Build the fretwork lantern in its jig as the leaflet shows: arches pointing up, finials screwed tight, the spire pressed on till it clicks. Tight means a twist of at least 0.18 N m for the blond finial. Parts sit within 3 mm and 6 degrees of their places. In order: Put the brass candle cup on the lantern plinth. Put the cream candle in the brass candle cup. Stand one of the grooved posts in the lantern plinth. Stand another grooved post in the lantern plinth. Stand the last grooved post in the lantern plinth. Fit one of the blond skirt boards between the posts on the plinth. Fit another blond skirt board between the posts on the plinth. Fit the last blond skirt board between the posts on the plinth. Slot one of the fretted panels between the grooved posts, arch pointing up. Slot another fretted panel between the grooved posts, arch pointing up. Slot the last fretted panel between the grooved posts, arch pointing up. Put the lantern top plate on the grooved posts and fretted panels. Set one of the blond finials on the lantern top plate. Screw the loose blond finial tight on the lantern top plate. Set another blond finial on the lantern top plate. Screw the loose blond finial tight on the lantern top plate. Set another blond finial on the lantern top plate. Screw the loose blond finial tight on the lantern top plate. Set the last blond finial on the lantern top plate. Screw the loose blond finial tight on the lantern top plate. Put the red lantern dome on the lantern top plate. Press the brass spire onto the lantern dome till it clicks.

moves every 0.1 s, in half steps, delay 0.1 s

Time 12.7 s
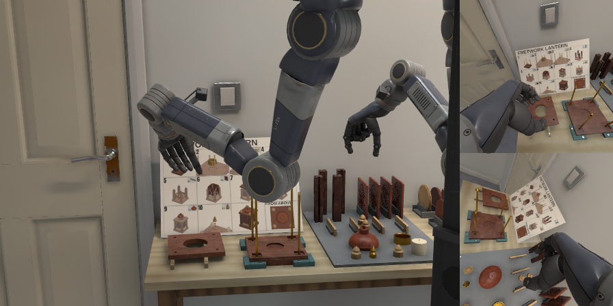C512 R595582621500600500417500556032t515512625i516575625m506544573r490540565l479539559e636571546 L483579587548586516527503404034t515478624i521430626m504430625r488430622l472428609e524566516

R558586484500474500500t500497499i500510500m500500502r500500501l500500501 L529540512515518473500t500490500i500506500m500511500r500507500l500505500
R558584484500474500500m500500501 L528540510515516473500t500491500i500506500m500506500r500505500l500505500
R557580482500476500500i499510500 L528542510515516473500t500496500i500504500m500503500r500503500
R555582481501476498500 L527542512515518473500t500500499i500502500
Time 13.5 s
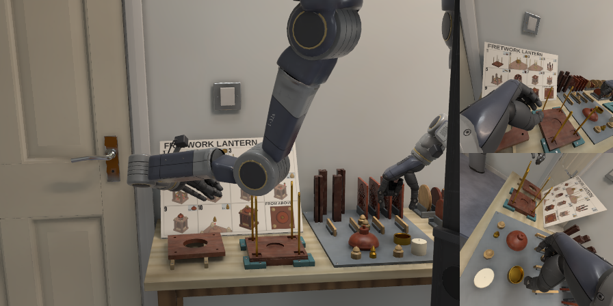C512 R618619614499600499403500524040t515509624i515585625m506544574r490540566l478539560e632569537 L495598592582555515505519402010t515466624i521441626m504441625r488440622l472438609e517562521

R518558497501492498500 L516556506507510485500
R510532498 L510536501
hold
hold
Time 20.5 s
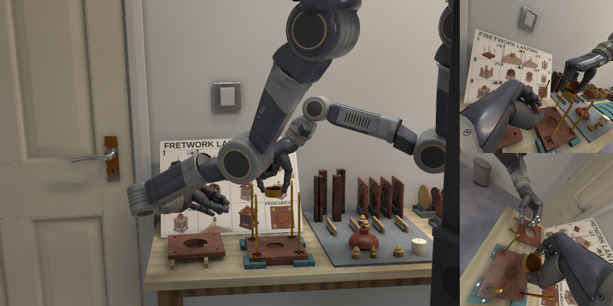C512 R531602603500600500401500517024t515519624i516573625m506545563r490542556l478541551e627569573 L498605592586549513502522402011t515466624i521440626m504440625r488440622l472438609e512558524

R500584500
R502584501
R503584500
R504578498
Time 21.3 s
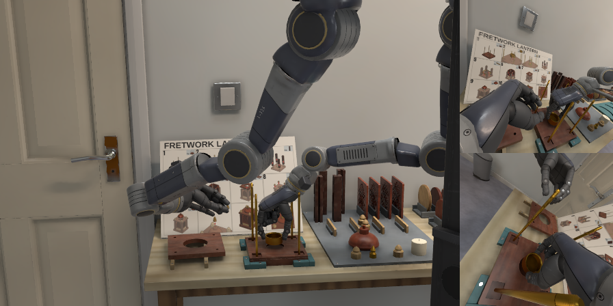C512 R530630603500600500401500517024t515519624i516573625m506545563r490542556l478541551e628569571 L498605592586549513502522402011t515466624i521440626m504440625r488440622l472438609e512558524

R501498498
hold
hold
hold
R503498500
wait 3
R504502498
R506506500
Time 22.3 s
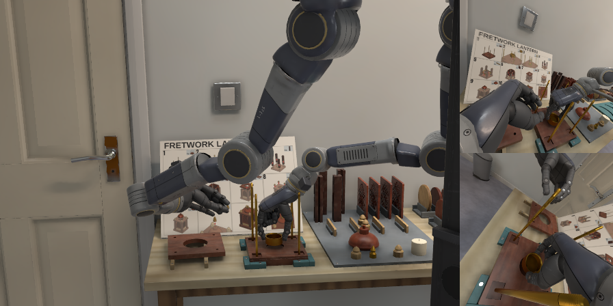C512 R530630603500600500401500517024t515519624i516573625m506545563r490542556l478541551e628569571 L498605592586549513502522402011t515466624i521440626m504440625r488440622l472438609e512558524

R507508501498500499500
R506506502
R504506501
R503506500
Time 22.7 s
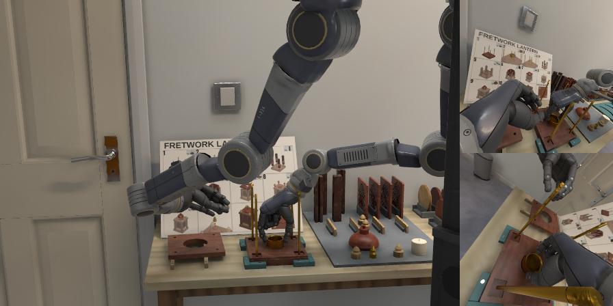C512 R531632603500600499401500517024t515519624i516573625m506545563r490542556l478541551e628569571 L498605592586549513502522402011t515466624i521440626m504440625r488440622l472438609e512558524

R504508498
R504508498
R503498500
R503496500
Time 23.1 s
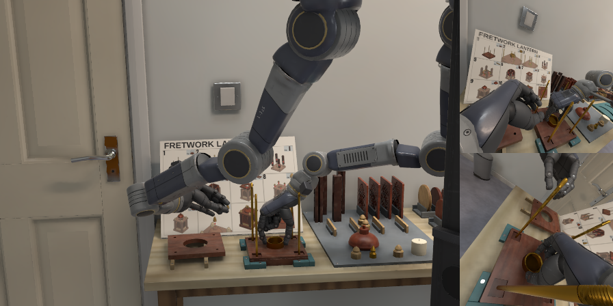C512 R531633603500600499401500517024t516519625i516573626m506545563r490542556l478541551e628569571 L498605592586549513502522402011t515466624i521440626m504440625r488440622l472438609e512558524

hold
hold
hold
hold
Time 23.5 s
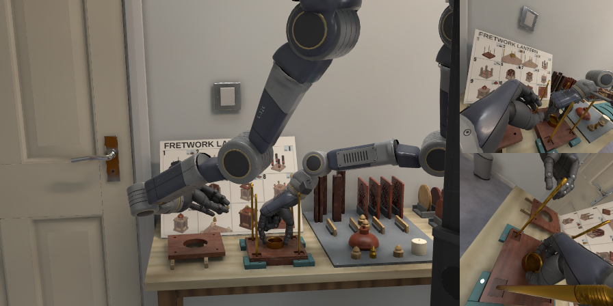C512 R531633603500600499401500517024t516519625i516573626m506545563r490542556l478541551e628569571 L498605592586549513502522402011t515466624i521440626m504440625r488440622l472438609e512558524

hold
R503500500
R504504498
R504506498
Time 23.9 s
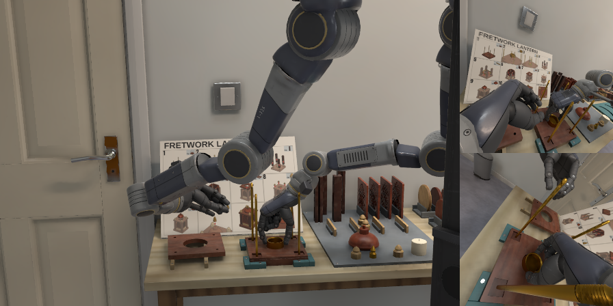C512 R531633603500600499401500517024t516519625i516573626m506545563r490542556l478541551e628569571 L498605592586549513502522402011t515466624i521440626m504440625r488440622l472438609e512558524

R503508500
hold
R503498500
hold
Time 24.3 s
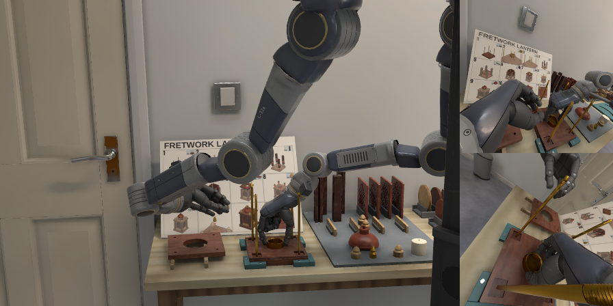C512 R531634603500600499401500517024t516519625i516573626m506545563r490542556l478541551e627569571 L498605592586549513502522402011t515466624i521440626m504440625r488440622l472438609e512558524

hold
hold
R504498498
hold
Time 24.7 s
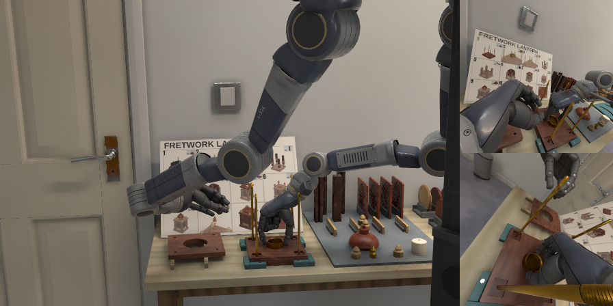C512 R531634603500600499401500517024t516519625i516573626m506545563r490542556l478541551e628569571 L498605592586549513502522402011t515466624i521440626m504440625r488440622l472438609e512558524

Rt501512498i501487498
Rt500503500i500496500
Rt500499500i500501500
Rt500498500i500502500
Rt500497500i500503500
Rt500496500i500504500m500500501
Rt500494500i500507500m500499505r500498503l501498503
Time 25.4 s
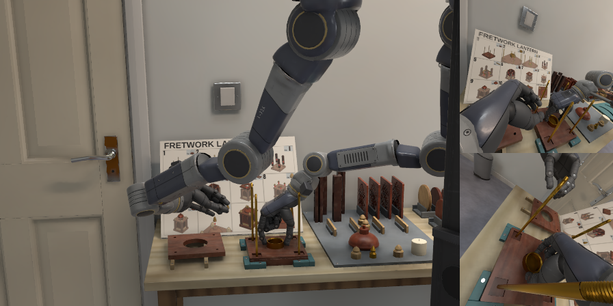C512 R532634603500600499401500517029t516516625i515577626m506545563r490542556l478541551e628569571 L498605592586549513502522402011t515466624i521440626m504440625r488440622l472438609e512558524

Rt499495500i500505500m500500506r500498506l500498505
Rm500500506l500499504
Rm500500506l500500502
Rm500499505r500500502l501500502
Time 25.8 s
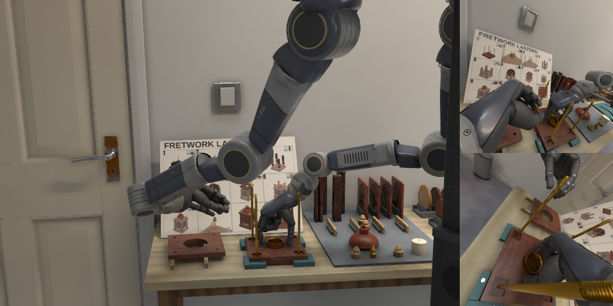C512 R532634603500600499401501517037t515511625i515582626m506544570r490540562l478539555e628569571 L498605592586549513502522402011t515466624i521440626m504440625r488440622l472438609e512558524

Rr500500502
R501494498r500500502l500500502
R501470498t500501500r500500502l500500502
R501442498r500500502
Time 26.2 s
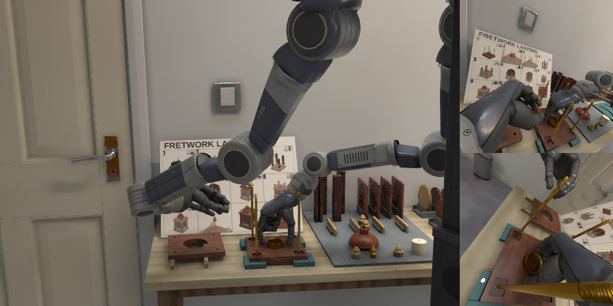C512 R532633603500600499401500517037t515511625i515582626m506543574r490540564l478539557e628569570 L498605592586549513502522402011t515466624i521440626m504440625r488440622l472438609e512558524

R503418500r500500502l500500502
R506402500
R506394500
R504394498l501500500
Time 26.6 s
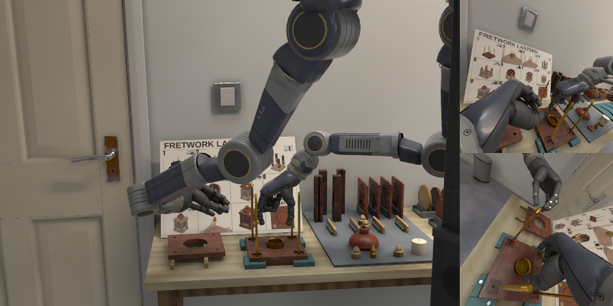C512 R532614603500600499402500517036t515511625i515582626m506543574r490540566l478539560e628570570 L498605592586549513502522402011t515466624i521440626m504440625r488440622l472438609e512558524

R503398500
R506406500
R513434498500500500500
R525466495
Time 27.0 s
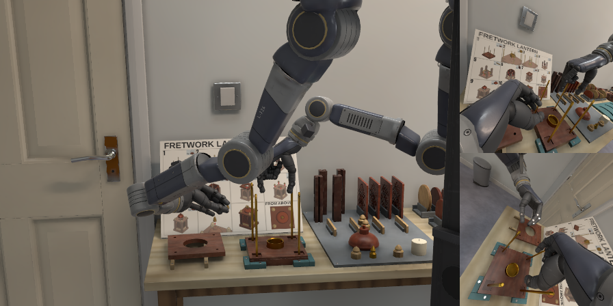C512 R533593604500600500402500517036t515511625i515582626m506543574r490540566l479539560e626569574 L498605592586549513502522402011t515466624i521440626m504440625r488440622l472438609e512558524

R555494491
R581514487
R595528486
R600534490500502500500
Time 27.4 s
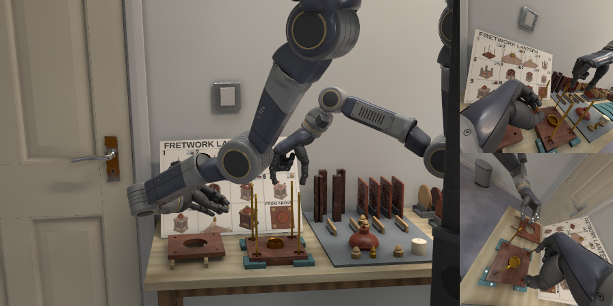C512 R546593602500600500402500517036t515511625i515582626m506543574r490540566l479539560e635571560 L498605592586549513502522402011t515466624i521440626m504440625r488440622l472438609e512558524

R599536492
R599536492
R600536490
R603536490
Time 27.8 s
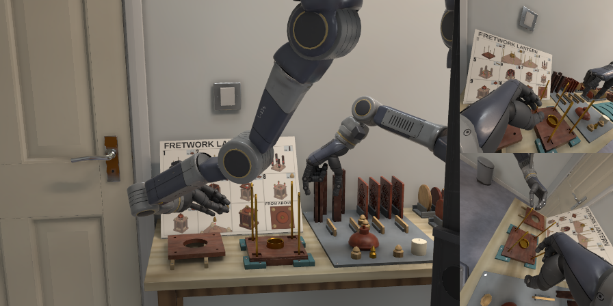C512 R567601600499600500402499518036t515511625i515582626m506543574r490540566l479539560e641569538 L498605592586549513502522402011t515466624i521440626m504440625r488440622l472438609e511558524

R603534490500502497500
R601534489
R601534491
R603536493500500500500
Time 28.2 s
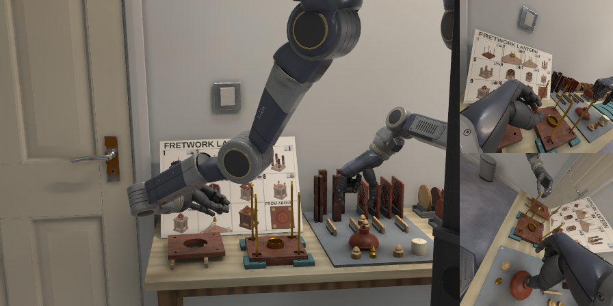C512 R589608598500600500402500519036t515511625i515582626m506543574r490540566l479539560e640564523 L498605592586549513502522402011t515466624i521440626m504440625r488440622l472438609e511558524

R601536491
R600534490e477492483
R600536490501502498500
R594538491
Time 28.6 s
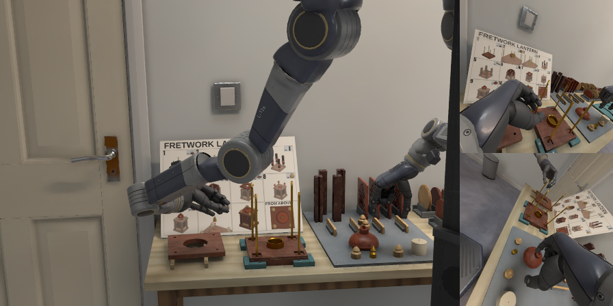C512 R611616596499600500402499520036t515511625i515582626m506543574r490540566l479539560e635562519 L498605592586549513502522402011t515466624i521440626m504440625r488440622l472438609e511557524

R573538491
R549532494498500499500
R525518498
hold
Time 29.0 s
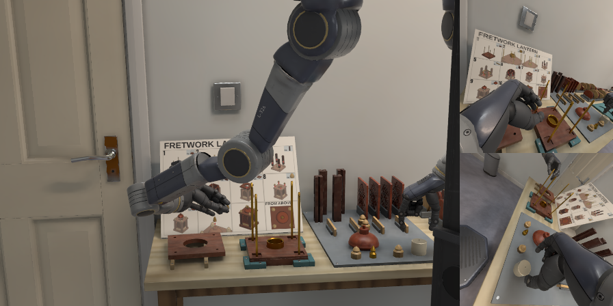C512 R625624594500600500402500521036t515511625i515582626m506543574r490540566l479539560e634563520 L498605592586549513502522402011t515466624i521440626m504440625r488440622l472438609e511557524

hold
hold
hold
R498514496t500499500
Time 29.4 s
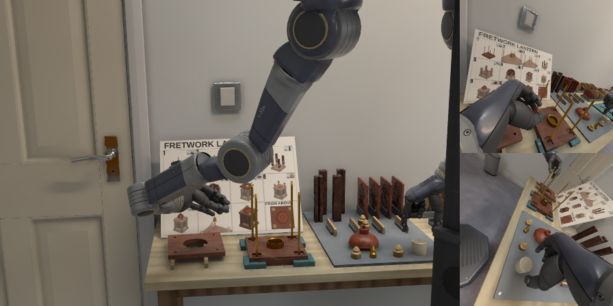C512 R625624595500600500402500521036t515511625i515582626m506543574r490540566l479539560e634563520 L498605592586549513502522402011t515466624i521440626m504440625r488440622l472438609e511557524

R495528493t500504499i500496499r500500499
R495532496t500501500i500498500r500499500
R497532497t500506499i500495499r500500499
R498530499t500499500i500501500r500500501
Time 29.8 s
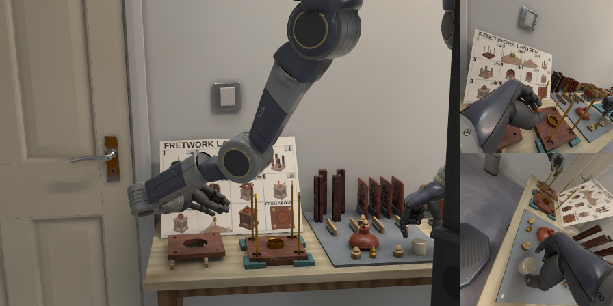C512 R624629594500600500402500521033t515513624i515580626m506543574r490540566l479539559e634563520 L498605592586549513502522402011t515466624i521440626m504440625r488440622l472438609e511557524

R500524500
R501514498
hold
hold
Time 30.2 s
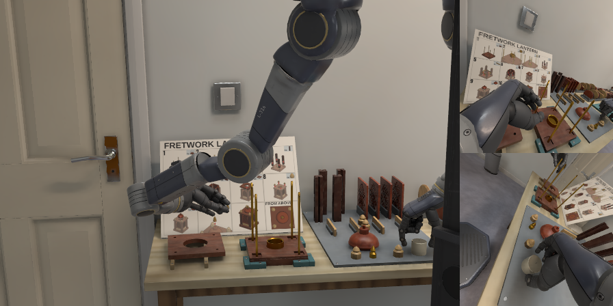C512 R624634594500600500402500521034t515513624i515581625m506543574r490540567l479539560e635563521 L498605592586549513502522402011t515466624i521440626m504440625r488440622l472438609e511557524

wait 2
Rt500505500i500495500
hold
Rt500505500i500495500
Rt500504500i500495500
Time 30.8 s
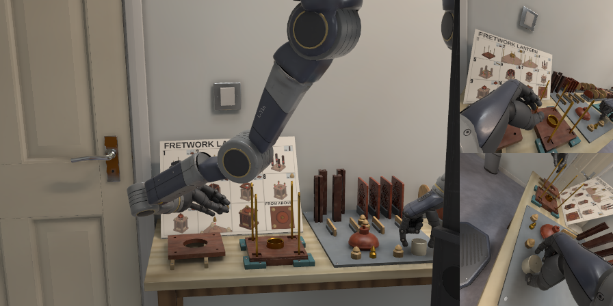C512 R624634594500600500402500521028t515517624i515576625m506543574r490540567l479539560e634563521 L498605592586549513502522402011t515466624i521440626m504440625r488440622l472438609e511557524

Rt500504500i500495500
Rt500504500i500495500
Rt500504500i500495500
Rt500504500i500495500
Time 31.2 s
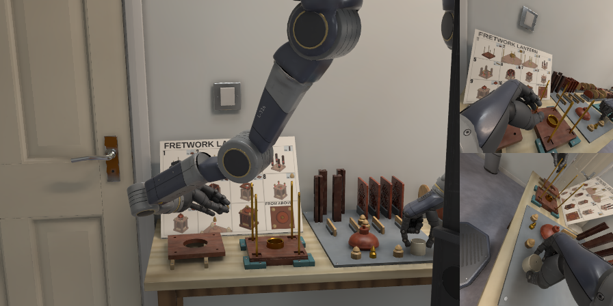C512 R624634594500600500402500521021t515521624i515571626m506543574r490540567l479539560e634563521 L498605592586549513502522402011t515466624i521440626m504440625r488440622l472438609e511557524

Ri500496499r500500499
Rt500510498i501490497m500500498r500500497l500500498
Rt501516496i502484495m500500497
Rt501517496i502484496m500500497r500500497l501500497
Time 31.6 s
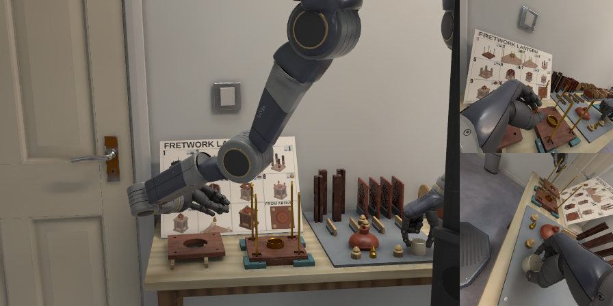C512 R624634594500600500402500521019t515522624i516569625m506543572r490540564l479539558e634563521 L498605592586549513502522402011t515466624i521440626m504440625r488440622l472438609e511557524

Rt501518496i502483496m500500497r500500497
Rm500500497r500500497l501500498
R498488499m500500497r500500497l500500498
R496468499m500500497r500500497l500500498
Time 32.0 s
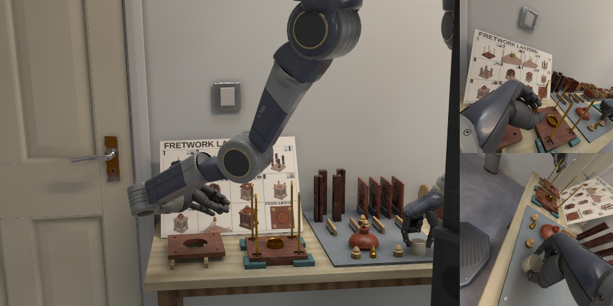C512 R624633594500600500402500521019t515522624i516569625m506543568r490540561l479539555e635563521 L498605592586549513502522402011t515466624i521440626m504440625r488440622l472438609e511557524

R480452499
R455442501m500500497r500501497l500501498
R432442506500498500500
R417448508
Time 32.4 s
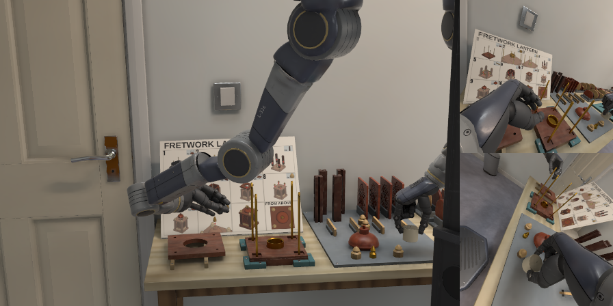C512 R615621594500600500402500520019t515522624i516569625m506543565r491541558l479540553e636562518 L498605592586549513502522402011t515466624i521440626m504440625r488440622l472438609e511557524

R409452509t502518496m500501498r499501499l500501499e508504506
R407452508
R407454508
R406456509502498501500m500501499r500501499l500501499
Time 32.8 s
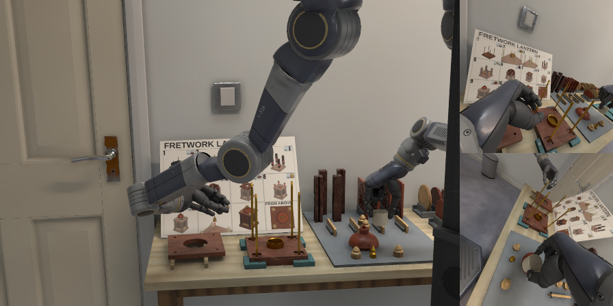C512 R594611597501600500402501520019t515522624i516569625m506544563r490541557l478541552e639563521 L498605592586549513502522402011t515466624i521440626m504440625r488440622l472438609e511557524

R403458510
R403458510
R404456508499500502500
R404456508
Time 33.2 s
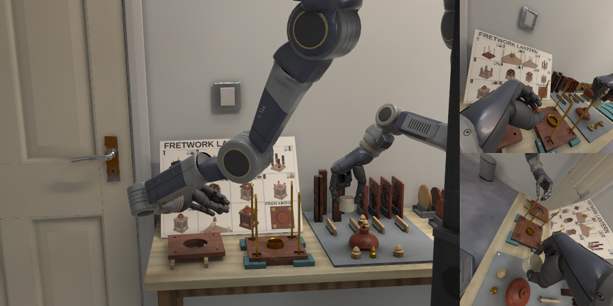C512 R572602599501600500402501519019t515522624i516569625m506545562r490542556l478542551e640569536 L498605592586549513502522402011t515466624i521440626m504440625r488440622l472438609e511558524

R405458507
R406458509499498502500
R406458509
R404460508
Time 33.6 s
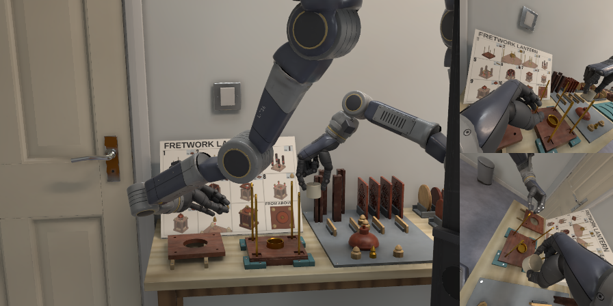C512 R551593601501600499402501518019t515522624i516569625m506545562r490542556l478542551e635571559 L498605592586549513502522402011t515466624i521440626m504440625r488440622l472438609e511558524

R408464506
R415470507
R436488504
R467512501
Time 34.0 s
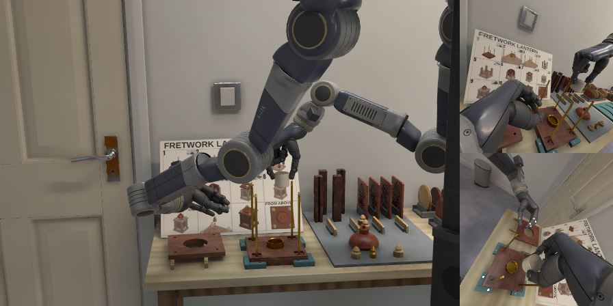C512 R533588603501600499402501518019t515522624i516569625m506545562r490542556l478542551e625567577 L498605592586549513502522402011t515466624i521440626m504440625r488440622l472438609e512558524

R490540499
R501566498502498501500
R504580498
R503584500
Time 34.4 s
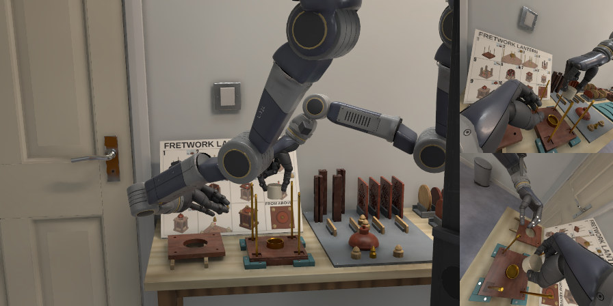C512 R531600603501600500401501517019t515522624i516569625m506545562r490542556l478542551e627568574 L498605592586549513502522402011t515466624i521440626m504440625r488440622l472438609e512558524

R501586498
R504586498
R506576500
R506560500
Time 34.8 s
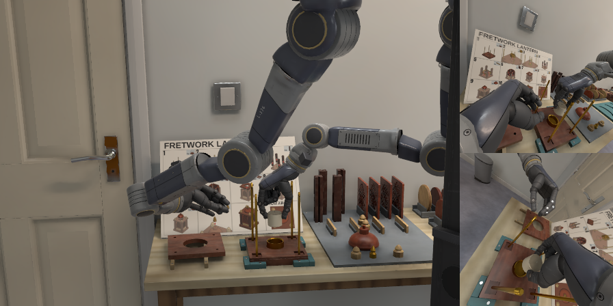C512 R531619603501600499401501517019t515522624i516569625m506545562r490542556l478542551e628569571 L498605592586549513502522402011t515466624i521440626m504440625r488440622l472438609e512558524

R503538500
R503516500
hold
hold
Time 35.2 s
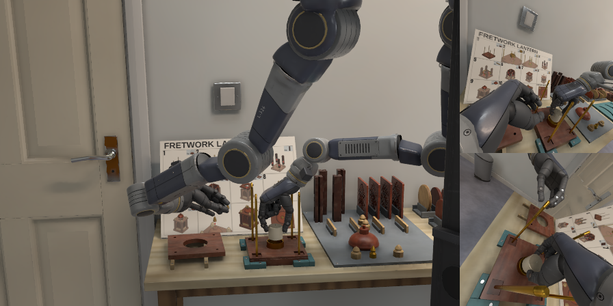C512 R532624603501600500401501517019t515522624i515569625m506545562r490542556l478542551e629569570 L498605592586549513502522402011t515466624i521440626m504440625r488440622l472438609e512558524

hold
hold
hold
R501498498
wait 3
R500502500
R500506500
R500508500
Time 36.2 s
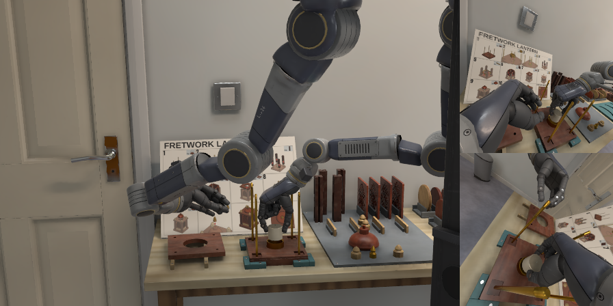C512 R531625603501600500401501517019t515522624i516569625m506545562r490542556l478542551e628569570 L498605592586549513502522402011t515466624i521440626m504440625r488440622l472438609e512558524

R500508500
R501508498
R504510498
R503510500
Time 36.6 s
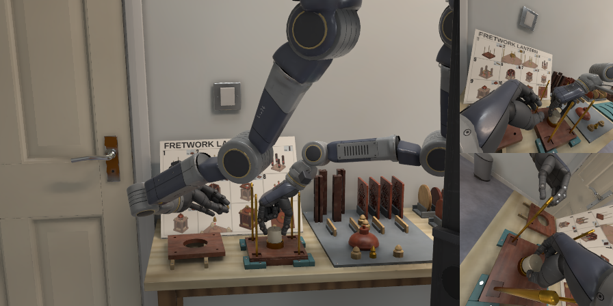C512 R531627603501600500401501517019t515522624i515569625m506545562r490542556l478542551e628569571 L498605592586549513502522402011t515466624i521440626m504440625r488440622l472438609e512558524

R500494500
hold
hold
hold
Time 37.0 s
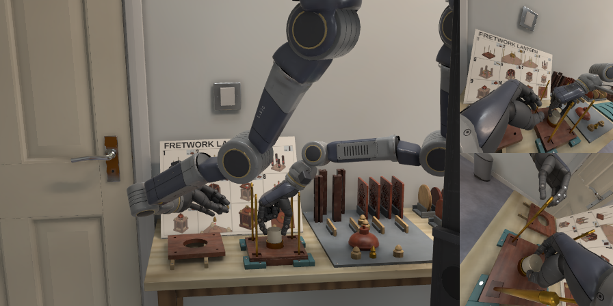C512 R531626603501600500401501517019t515522624i515569625m506545562r490542556l478542551e628569571 L498605592586549513502522402011t515466624i521440626m504440625r488440622l472438609e512558524

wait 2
R503500500
R503504500
R501508498
R501508498
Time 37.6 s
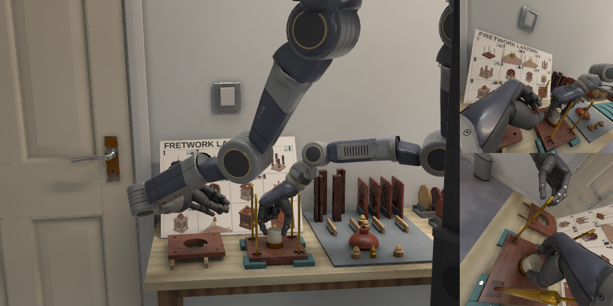C512 R531627603501600500401501517019t515522624i515569625m506545562r490542556l478542551e628569571 L498605592586549513502522402011t515466624i521440626m504440625r488440622l472438609e512558524

R503508500
R503508500
R501508498
R501508498
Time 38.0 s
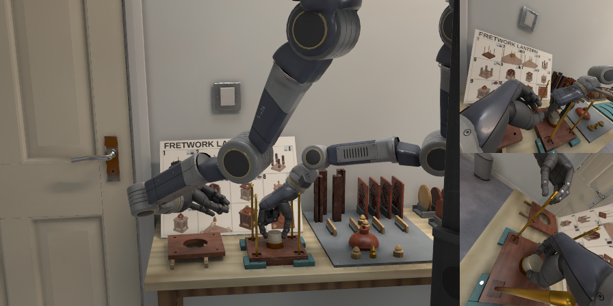C512 R531629603501600500401501517019t515522624i515569625m506545562r490542556l478542551e628569571 L498605592586549513502522402011t515466624i521440626m504440625r488440622l472438609e512558524

R503508500
hold
hold
hold
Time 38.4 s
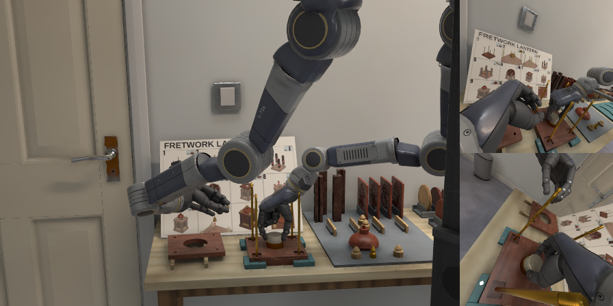C512 R531630603500600500401500517019t516522624i516569625m506545562r490542556l478542551e627569571 L498605592586549513502522402011t515466624i521440626m504440625r488440622l472438609e511558524

R503500500
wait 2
R501500498
Rt501512498i501489498r500501500
Rt500503500i500497500r500501500
Rt500499500i500501500r500499500
R503500500t500498500i500502500r500499500
Rt500497500i500503500
Rt500495500i500506500m500500501r500500501l500500501
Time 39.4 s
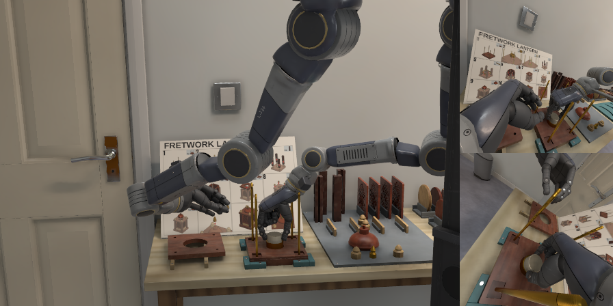C512 R531630603501600500401501517023t515520625i515571626m506545562r490542556l478542551e627569571 L498605592586549513502522402011t515466624i521440626m504440625r488440622l472438609e512558524

Ri500507500m500499505r500500503l501498503
Rm500498507r500499503l501497504
Rm500498508r500499507l500499504
Rm500500506r500499505l500500503
